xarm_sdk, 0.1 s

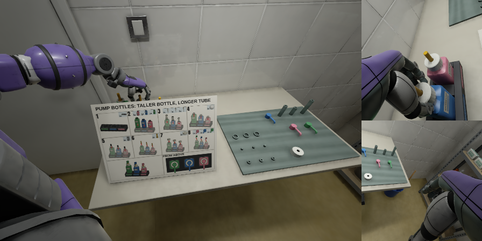R 438 -400 408, 0 0 -100, 100 0 0, 96, tips 15 -12 123, 21 106 124, 4 106 125, -13 107 122. L 438 510 150, -1 1 -100, -97 26 1, 35, tips 16 -22 124, 24 -71 125, 6 -72 125, -10 -41 57. Base. Head 37 46. Camera 133 49 557, 56 42 -71, 60 -80 0
right.set_servo_cartesian([438.3, -399.8, 408.3, 180.0, 0.0, 90.0])
right.set_gripper_position(850)
right.move_thumb(15.0, -12.0, 123.1)
right.move_index(21.1, 105.7, 124.2)
right.move_middle(4.0, 106.2, 125.3)
right.move_ring(-12.5, 106.7, 121.6)
left.set_servo_cartesian([438.5, 509.8, 150.0, 179.5, 0.2, -104.9])
left.set_gripper_position(310)
left.move_thumb(15.9, -21.7, 124.4)
left.move_index(24.2, -70.9, 125.3)
left.move_middle(6.1, -72.4, 125.1)
left.move_ring(-9.9, -41.3, 57.2)
base.move(0.0, 0.0, 0.0)
head.move(37.1, 45.6)

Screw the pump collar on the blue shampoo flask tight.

right.set_servo_cartesian([438.6, -399.6, 408.3, 180.0, 0.0, 90.0])
left.set_servo_cartesian([439.3, 510.5, 149.0, 179.5, 0.2, -123.9])
left.set_gripper_position(180)
left.move_thumb(15.3, -36.9, 121.2)
left.move_index(23.4, -64.0, 124.1)
left.move_middle(6.0, -64.0, 123.0)
left.move_ring(-9.9, -41.4, 57.0)
